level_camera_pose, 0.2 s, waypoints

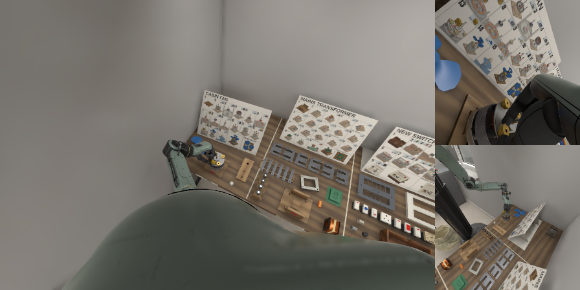R -43 898 483, 40 89 -21, 68 -14 72, 5, tips 16 38 148, 22 72 149, 8 52 82, -14 49 73. Base. Head -17 57. Camera 1001, 0 84 54, 100 0 0
R489725371540589479568486572005t500500500i500500500m500500500r500500500 B500500500 E500500

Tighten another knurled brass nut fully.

R489725371535589470582486555000t507519494i502484494m500500499r500500499
